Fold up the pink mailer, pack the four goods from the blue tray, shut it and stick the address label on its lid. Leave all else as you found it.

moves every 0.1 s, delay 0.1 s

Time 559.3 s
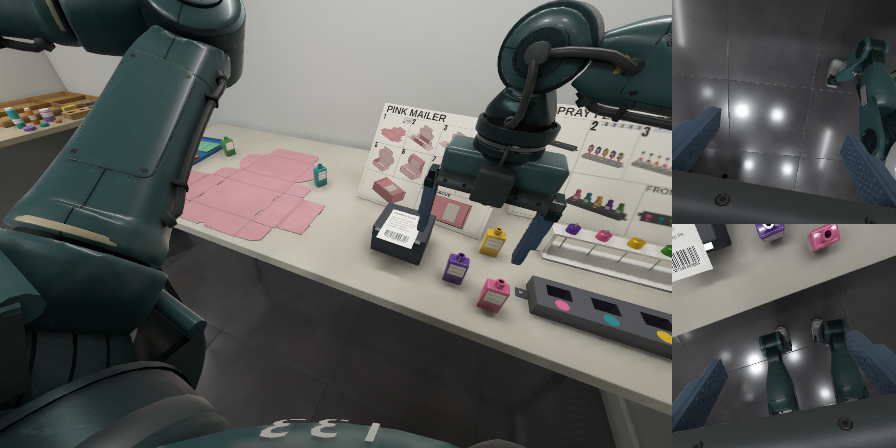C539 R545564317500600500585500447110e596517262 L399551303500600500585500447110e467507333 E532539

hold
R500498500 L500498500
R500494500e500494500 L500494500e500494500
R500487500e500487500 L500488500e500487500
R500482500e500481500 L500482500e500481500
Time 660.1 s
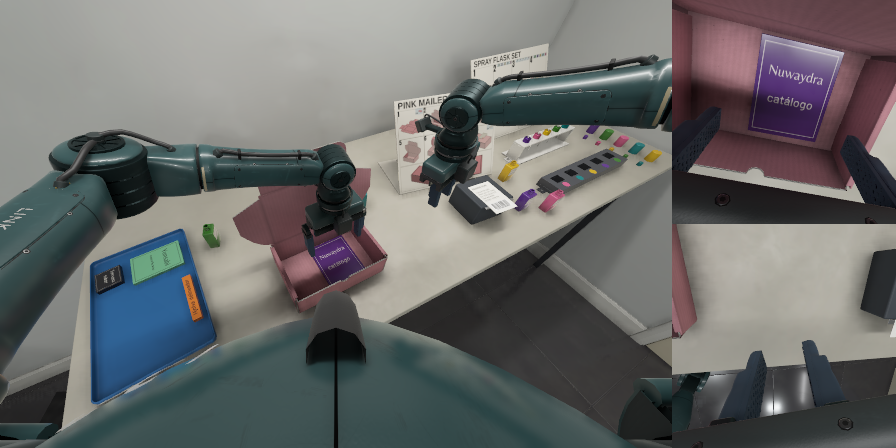C550 R559606355514599509576484563034e600526300 L500627341501600500589499546110e432554314 E500550

L468494482499514501500
L457498476499518501500
L449500472500522500500e449492481
L447500470500524500500e447490476
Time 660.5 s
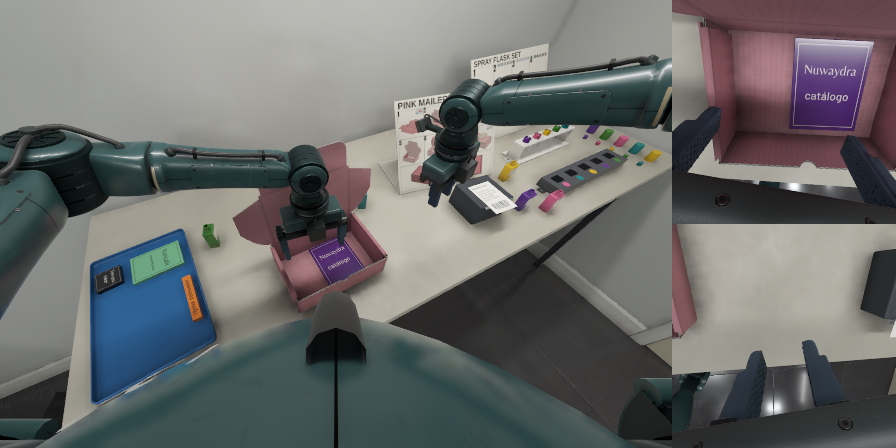C550 R559606355514599509576484563034e600526300 L486624333500600500596500527110e417552311 E500550

L448500470499523500500e450490472
L448500470499522500500
L449500472500522501500
L457501478500519501500
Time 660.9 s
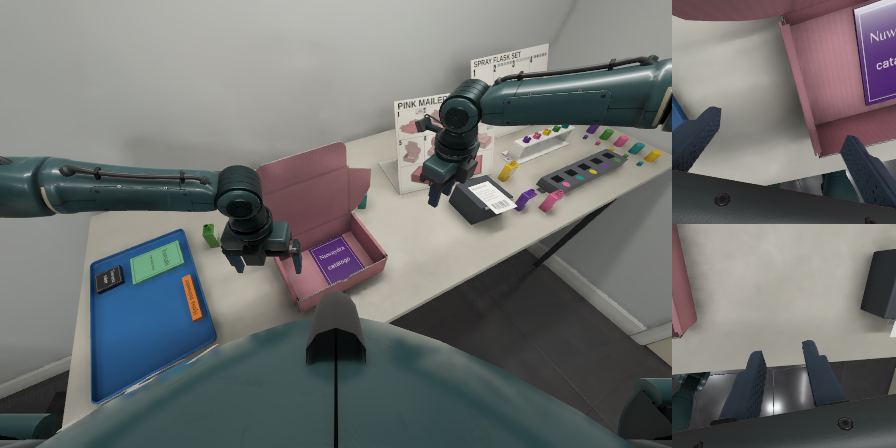C550 R559606355514599509576484563034e600526300 L463624320501600500600499493110e394548299 E500550

L464501485499516500500
L467500490499514500500
L468500493500512501500
L468500497500511501500
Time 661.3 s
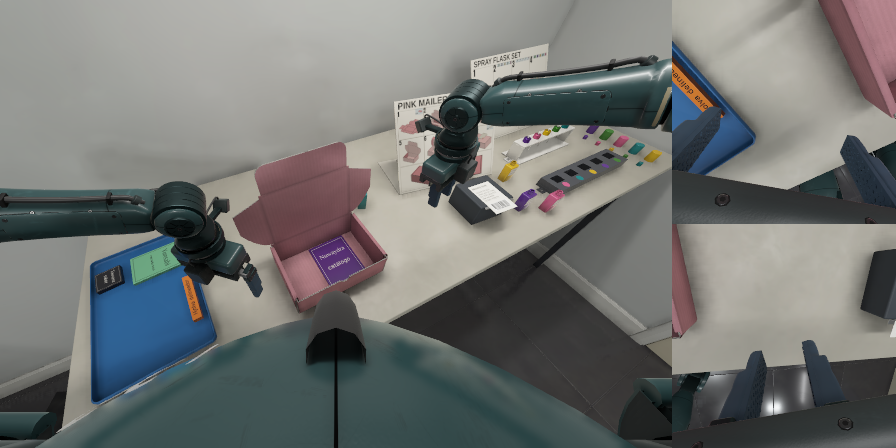C550 R559606355514599509576484563034e600526300 L446624313501600500595499467110e380546285 E500550

L468500501500511500500
L468500506500511500500
L467500511500511501500
L462499517499511501500
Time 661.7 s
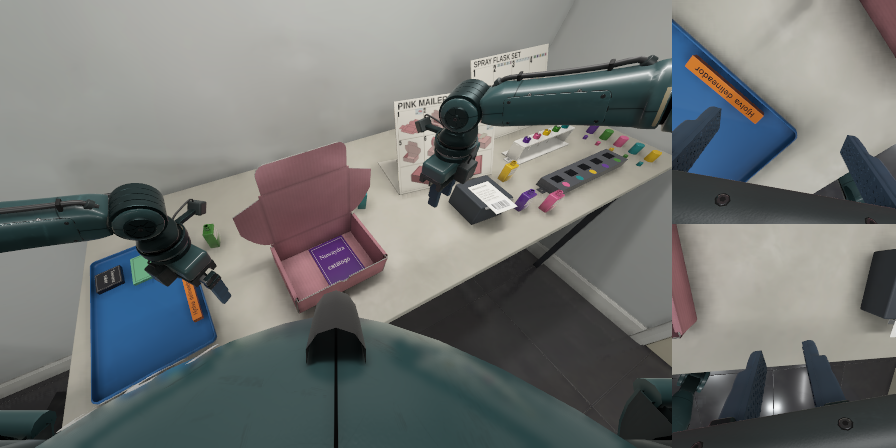C550 R559606355514599509576484563034e600526300 L432624313501600500588499452110e373545273 E500550

L456499523500513500500e494493487
L450500527500514500500e495493489
L448501528500514500500
L450502527500514500500
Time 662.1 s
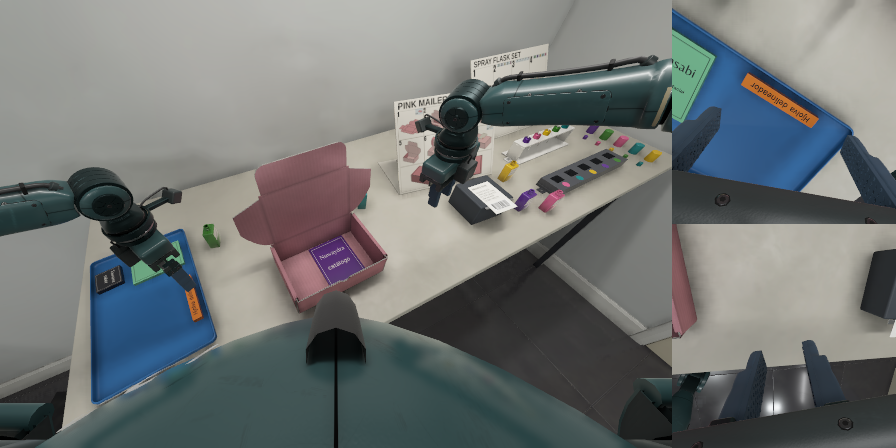C550 R559606355514599509576484563034e600526300 L414624323501600500577499436110e370542267 E500550

L454504525500513501500
L459508523500512501500
L462512521501512500500
L464515519501511500500
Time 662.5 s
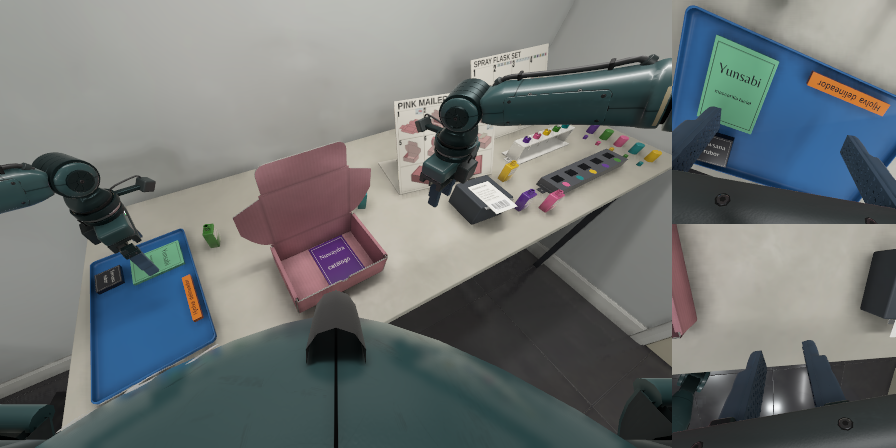C550 R559606355514599509576484563034e600526300 L394626334501600499563499423110e371543268 E500550

L466515517500509501500
L476511514500507501500
L485507511501505501500
L493504506
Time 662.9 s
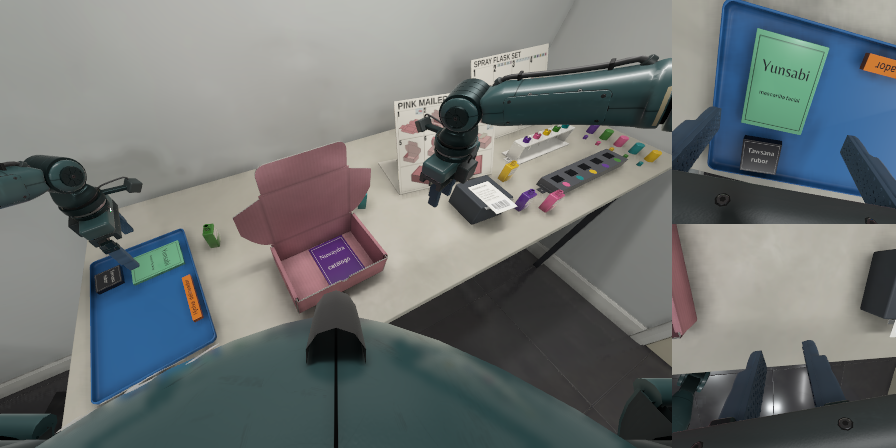C550 R559606355514599509576484563034e600526300 L381631341501600499553499415110e374546274 E500550

L498501502
L499500500500500500500
hold
hold
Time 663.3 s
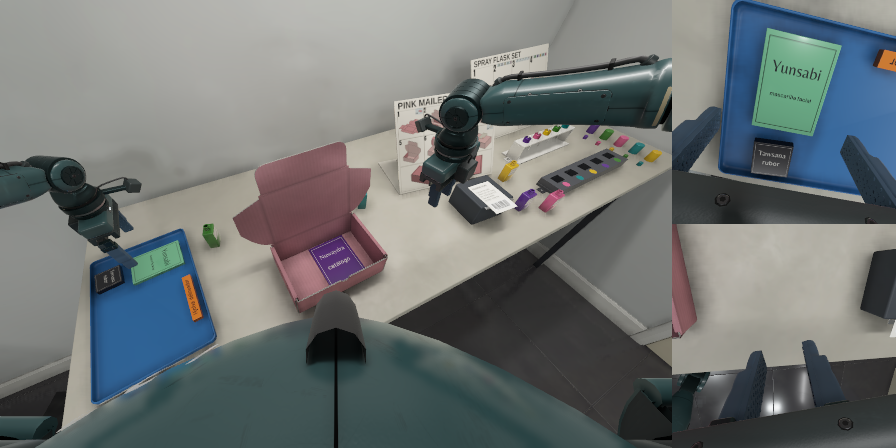C550 R559606355514599509576484563034e600526300 L378632343500600500550500413110e374547275 E500550

L506512501500499500490
L512523503e507506512
L514529504500499500500
L512529504
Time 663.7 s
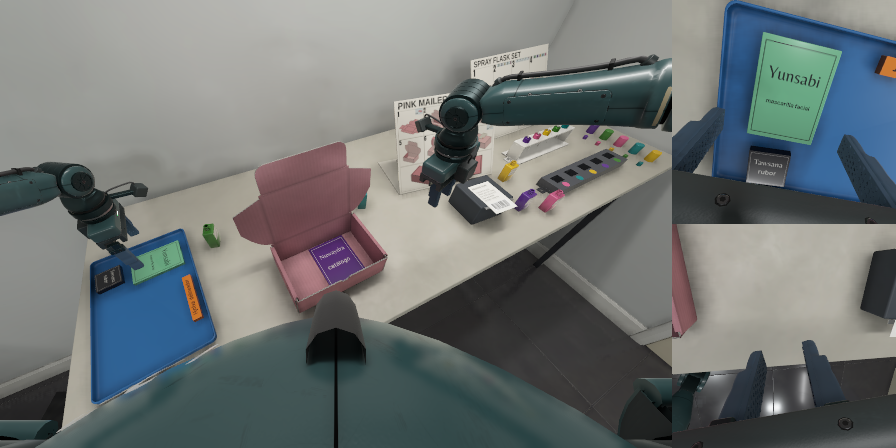C550 R559606355514599509576484563034e600526300 L380636344500600500551499414104e376548277 E500550

L507527502
L502522501
L500517499
L501513499
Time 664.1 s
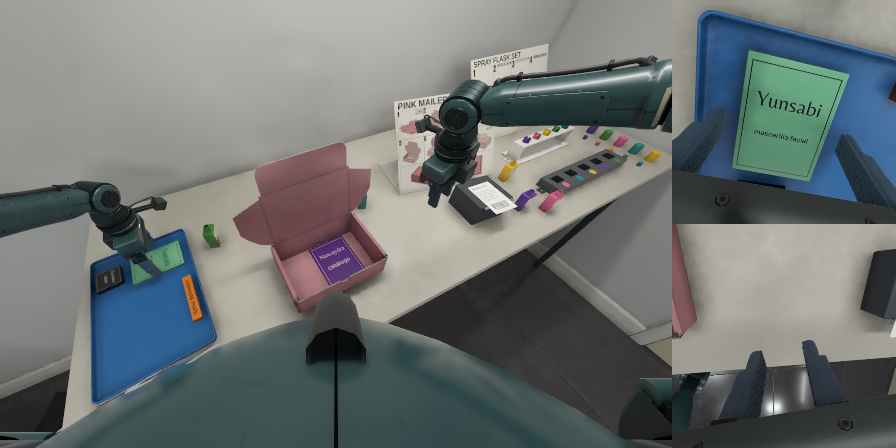C550 R559606355514599509576484563034e600526300 L384649345500600499551499414100e379554282 E500550

L500507500
L500502500
hold
hold
L500500500500500500478
